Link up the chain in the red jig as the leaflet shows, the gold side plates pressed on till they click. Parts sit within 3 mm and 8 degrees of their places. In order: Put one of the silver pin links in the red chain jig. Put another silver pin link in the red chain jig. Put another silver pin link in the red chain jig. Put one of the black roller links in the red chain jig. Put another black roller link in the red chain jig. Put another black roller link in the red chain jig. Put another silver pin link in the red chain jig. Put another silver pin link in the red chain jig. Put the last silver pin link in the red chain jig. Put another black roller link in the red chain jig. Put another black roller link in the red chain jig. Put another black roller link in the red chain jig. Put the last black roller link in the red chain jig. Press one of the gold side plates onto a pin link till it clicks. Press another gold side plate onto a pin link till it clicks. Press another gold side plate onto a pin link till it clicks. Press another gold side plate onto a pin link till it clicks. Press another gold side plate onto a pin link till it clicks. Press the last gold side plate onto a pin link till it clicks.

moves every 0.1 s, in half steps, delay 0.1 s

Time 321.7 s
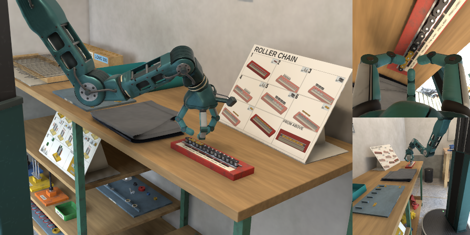C519 R519623560500600500422500437030t500477636i520512636m480511637e444588559

hold
R484494523500492500500
R464490549500486500500t500503499i497498499m504498498
R444492574500482500500t500502500i498499500m501499500
R434494586500480500500t500503499i496498498m504498498
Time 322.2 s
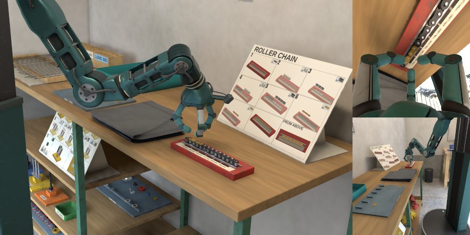C519 R516622565500600500425500433029t500477636i520511636m481511636e442590561

R429496595500480500500t500500501i500500501m499500501
R429498595501480501500
R430500594501480501500
R430500594501480501500
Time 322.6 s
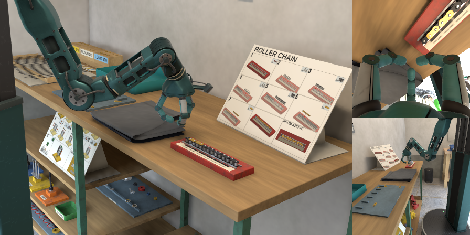C519 R501621584501600500436500423025t500479636i518510636m483510636e432595567

R429500595501478501500
R429500595501478501500
R430502594501480501500
R430502594500480500500
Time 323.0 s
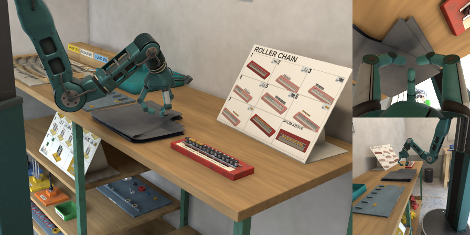C519 R487621604500600500448500414026t500479637i518511637m482510636e423598573

R430502594500480500500
R430502594501480501500
R430502594501480501500
R430502594501480501500
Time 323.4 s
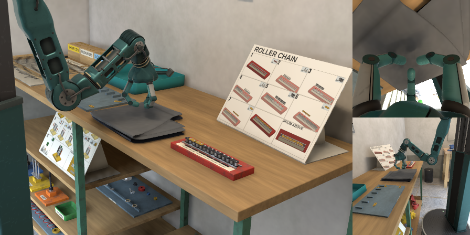C519 R472622624501600499461500408026t500479637i518511637m482510636e417599577

R429502595501478501500
R430504594501478501500
R430502594501480501500
R430502594501480501500
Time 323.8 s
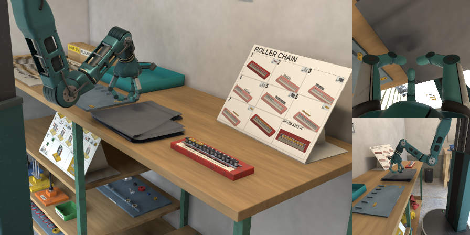C519 R457623643500600499476499403026t500479637i518511637m482510636e415598583

R429504595501480501500
R430504596503480500500
R430504596503480500500
R430504594501480501500
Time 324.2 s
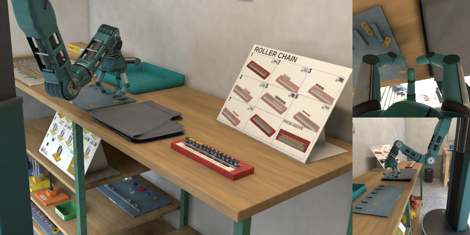C519 R442623663500600499490499400026t500479637i518511637m482510636e414596593

R430504594501480501500
R430506594503478500500
R430506594503478500500
R430506594501480501500
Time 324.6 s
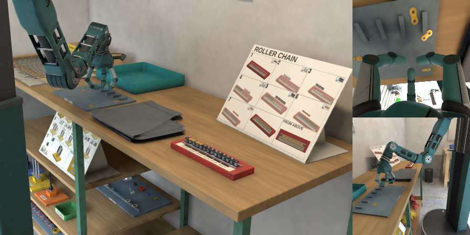C519 R427625683500600499505499400026t500479637i518511637m482510636e411590606

R432506595501480501500
R433508594503480500500
R440510584503482500500
R449510568501484501500
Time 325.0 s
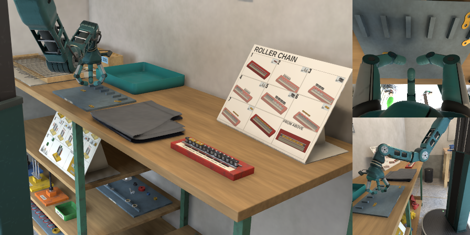C519 R412626702500600499520499402026t500479637i518511637m482510636e407581621

R467508546501490501500
R484506526503494500500
R495504511
hold
